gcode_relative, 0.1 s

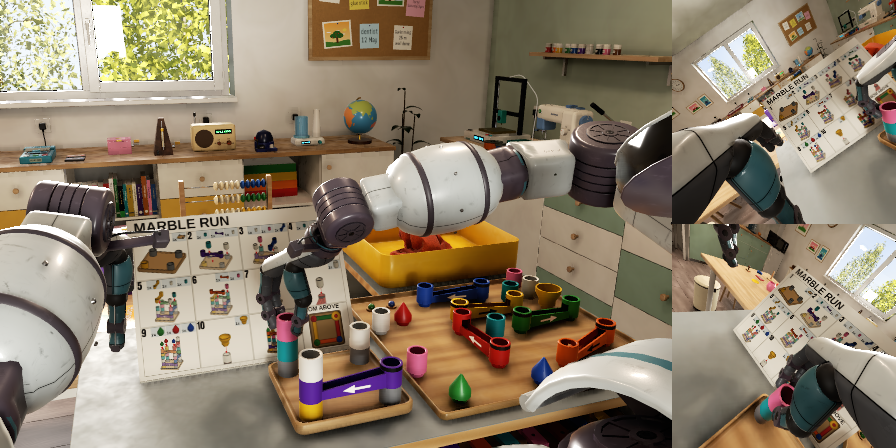R 807 166 120, 0 0 -100, 97 26 0, 28, tips 22 33 153, 34 81 154, 9 82 154. L 807 445 205, 20 -6 -98, -94 26 -21, 119, tips 22 14 152, 30 -130 154, 6 -130 154. Camera -97 578 604, 83 -47 -29, -49 -87 1

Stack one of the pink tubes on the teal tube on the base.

T1 G91 G1 X0.0 Y0.0 Z0.0 A0.0 B0.0 C0.0 S30.7
T1 M100 (thumb) -0.2 -1.3 -0.7
